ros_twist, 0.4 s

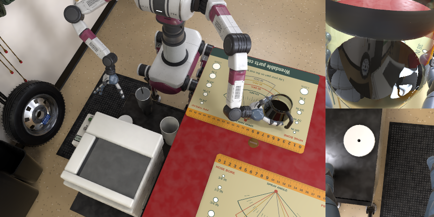R 548 -220 209, 52 9 -85, 17 -99 0, 126, tips 0 -76 145, 23 101 131, 0 74 147, -23 101 130. L 453 722 449, -47 85 -25, 88 48 0, 124, tips 0 67 146, 23 -71 147, 0 -75 146, -23 -71 146. Camera 1240 551 1810, -40 -24 -89, -38 92 -8

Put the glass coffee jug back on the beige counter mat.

right_twist: {linear: {x: 0.000, y: 0.000, z: 0.000}, angular: {x: 0.00, y: 0.00, z: 0.00}}
right_gripper: {position: 0.126}
right_thumb: {thumb_x: 0.000, thumb_y: 0.000, thumb_z: 0.000}
right_index: {index_x: 0.000, index_y: 0.000, index_z: 0.000}
right_middle: {middle_x: 0.000, middle_y: 0.000, middle_z: 0.000}
right_ring: {ring_x: 0.000, ring_y: 0.000, ring_z: 0.000}
left_twist: {linear: {x: 0.010, y: -0.050, z: 0.092}, angular: {x: 0.00, y: 0.01, z: -0.13}}
left_gripper: {position: 0.109}
left_thumb: {thumb_x: 0.000, thumb_y: 0.000, thumb_z: 0.000}
left_index: {index_x: 0.000, index_y: 0.000, index_z: 0.000}
left_middle: {middle_x: 0.000, middle_y: 0.000, middle_z: 0.000}
left_ring: {ring_x: 0.000, ring_y: 0.000, ring_z: 0.000}
